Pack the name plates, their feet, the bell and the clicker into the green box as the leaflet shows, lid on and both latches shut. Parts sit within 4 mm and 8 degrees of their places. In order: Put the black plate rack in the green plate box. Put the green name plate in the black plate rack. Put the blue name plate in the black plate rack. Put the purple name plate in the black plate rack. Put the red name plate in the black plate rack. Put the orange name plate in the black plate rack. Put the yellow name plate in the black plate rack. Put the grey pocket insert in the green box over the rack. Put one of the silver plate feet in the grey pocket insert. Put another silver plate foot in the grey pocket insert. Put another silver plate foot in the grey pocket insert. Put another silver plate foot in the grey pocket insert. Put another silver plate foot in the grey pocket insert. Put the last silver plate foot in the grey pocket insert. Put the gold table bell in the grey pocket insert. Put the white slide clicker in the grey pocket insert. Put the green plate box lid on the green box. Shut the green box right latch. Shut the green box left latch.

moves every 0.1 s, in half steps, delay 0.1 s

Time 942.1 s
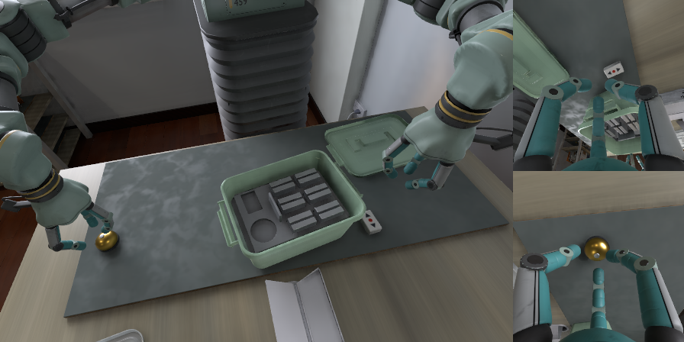C550 R403619319500600500541500591036t500463646i518511647m482510647e379539383 L565598333491599506527509404023t500520646i517490646m483490646e588542398

hold
R503494503
hold
hold
R503496501
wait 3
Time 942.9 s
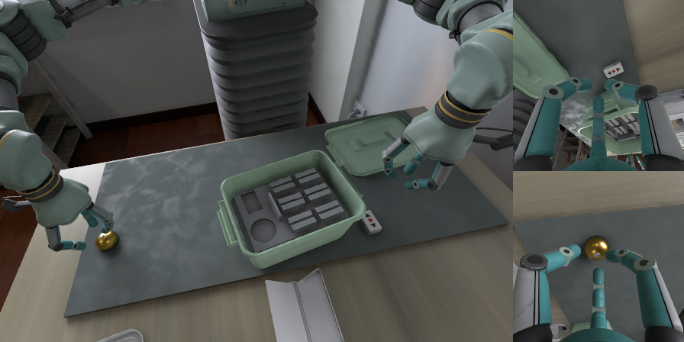C550 R403619319500600500541500591036t500463646i518511647m482510647e379539383 L565598333491599506527509404023t500520646i517490646m483490646e588542398

R504496501 L504498505 B500500499
R511496496500498500500 L511498509500498500500 B500500496
R522496491500496500500 L521498514500496500500e510510505 B500500491
R535496485500494500500 L531498520500494500500 B500500487
R546496479500492500500 L541498525500492500500 B500500483
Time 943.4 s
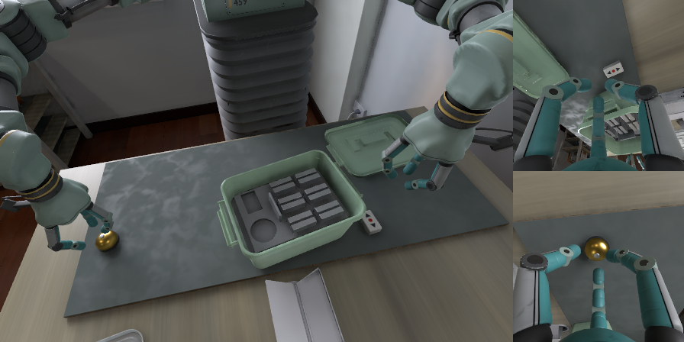C550 R403619319500600500542500591036t500463646i518511647m482510647e379540384 L565598333491599506527509404023t500520646i517490646m483490646e588543398

R555496475498490501500 L549496529500490500500 B500500480
R558496472498488501500 L554496532500490500500 B500500479
R560496469498488501500e552500457 L554498532500490500500 B500500479
R558496472500490500500 L551498530501490502500 B500500480
